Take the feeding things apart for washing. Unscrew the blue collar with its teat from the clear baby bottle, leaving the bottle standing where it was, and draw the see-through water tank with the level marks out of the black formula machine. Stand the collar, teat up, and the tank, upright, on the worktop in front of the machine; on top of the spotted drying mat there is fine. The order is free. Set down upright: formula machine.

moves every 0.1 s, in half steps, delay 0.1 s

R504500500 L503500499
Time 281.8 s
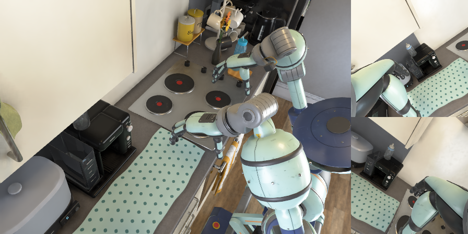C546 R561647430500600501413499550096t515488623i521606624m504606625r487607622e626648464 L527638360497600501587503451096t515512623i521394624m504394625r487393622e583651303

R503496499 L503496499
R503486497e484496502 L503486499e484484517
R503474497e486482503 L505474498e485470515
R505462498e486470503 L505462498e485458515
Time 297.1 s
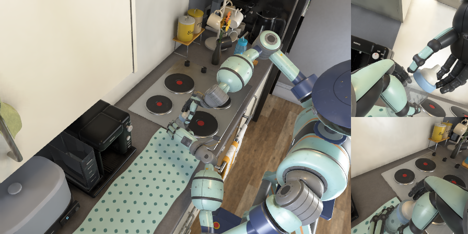C546 R530718461458589481495519598072t515504624i521592626m504591625r488592622e610648501 L524731459485541590590543495052t516486624i521420626m504420625r487421621e554748335

Rt500505500i500496500m500495500r500495500
Rt500505500i500496500m500495500r500495500
Rt500505500i500496500m500495500r500495500
Rt500504500i500496500m500495500r500495500 Lt502454484m500514497
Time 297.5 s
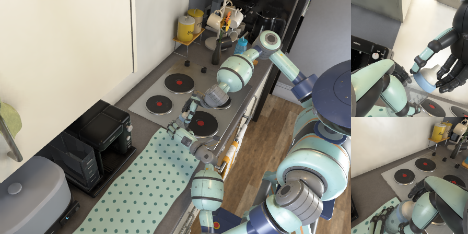C546 R530718461458589481495519598060t515511624i521587626m504585625r488585622e610648501 L524731459485541590590543495052t516486624i521420626m504420625r487421621e554748335

Rt500504500i500496500m500495500r500495500
Rt500504500i500496500m500495500r500495500
Ri500496500m500495500r500495500
Rt500499500i500495500m499500500r500495500
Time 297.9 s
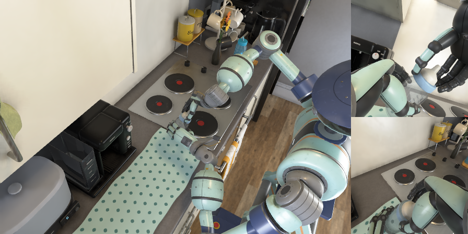C546 R530718461458589481495519598052t515514624i521582626m504580625r488579622e610648501 L524731459485541590590543495052t515486624i521420626m504420625r487421621e554748335

Ri500495500r500495500
Ri500495500m500501500r500495500
Ri500499500m501499500r500498500
Rt501517498i500491499m501495499
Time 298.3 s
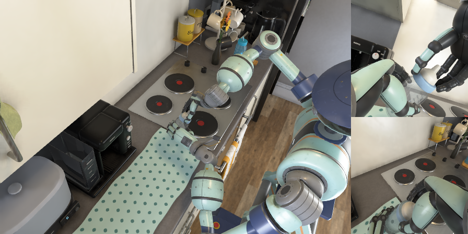C546 R530718461458589481495519598051t515513624i521578626m504580625r488573622e610648501 L524731459485541590590543495052t515487624i521420626m504420625r487421621e554748335

Rt502534492i500482496m500490498
Rt504545485i499474493m500486496
hold
Rt504543484i499472492m501483495r500498500
hold
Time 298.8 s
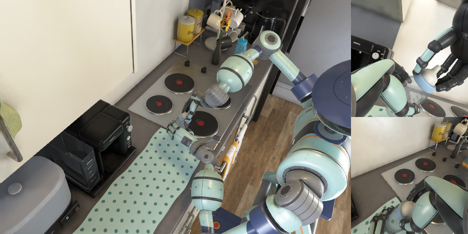C546 R530718461458589480495519598045t516518624i521577625m504579625r488573622e610648501 L524731459485541590590543495052t515487624i521420626m504420625r487421621e554748335

hold
Rm500482495r500498500
hold
R503500499502498501500t503539487i498474493m500483496
R503500497507486503500t502531491i498479495m501486497r500495499
R503498497515472506500t502533491i499478495e502504505
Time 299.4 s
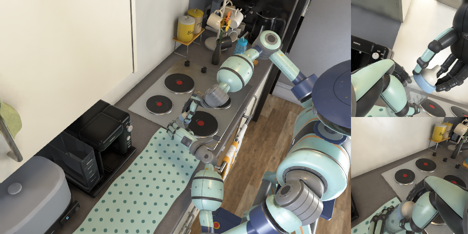C546 R530718461458589480493518598045t516518624i521576625m504579625r488571622e610648501 L524731459485541590590543495052t515487624i521420626m504420625r487421621e554748335

R504498495520462509500t501538488i499476494m501485496
R504498495522456509500t499542485i500473493m501485496r500502500
R504498495525448513500t495544483i500472492r500505501e517508520
R504498495529440514500t491543484r500503501
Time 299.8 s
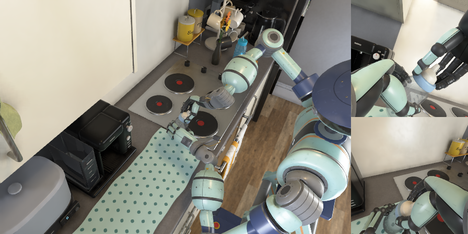C546 R530718461458589481465503594043t526518624i520577625m503576625r487569621e613647503 L523730458484541590590543497052t517486624i520419625m504420625r487422621e555748335

R505498493534430517500t489543484r500496499 L504498500
R507498494538420518500t489543484r500493498e541518537
R508500497542414520500m502484495r500497499
R507502499543410521500e549526543
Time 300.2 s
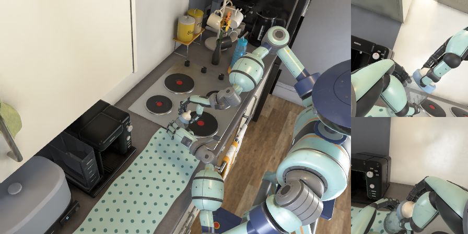C546 R531718461457588481423475559044t515518624i521576626m504579626r487570621e622647510 L524731459485541590590543496052t515487624i521420625m504420625r487421622e555749335

R506502501545408521500
R506500501545408521500t503543484i499474493r501493498
R506502502543408521500
R506502502543408521500t506543484
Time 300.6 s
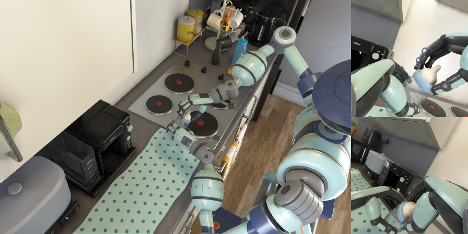C546 R532719462457588482412454486044t510518624i523575625m505579626r487571621e634651518 L524731459485541590590543495052t514486624i521420625m504420625r487421622e554748335

R505500504543408521500
R505500504543408521500e471540501
R503500503543408521500t507543484i497476493m499482495r501495499
R503500503543410521500
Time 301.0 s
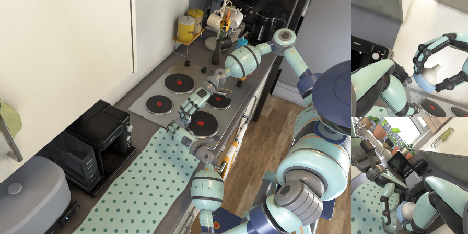C546 R532719464456588481453459422043t511518624i523574625m505579626r487570621e635654520 L524731459485541590590543495052t514486624i520420625m504420625r487421622e554748335

R501498503543408521500
R500498500544408519500t506544484r501497499
R500498500546408520500
R501498498545408521500e410498440
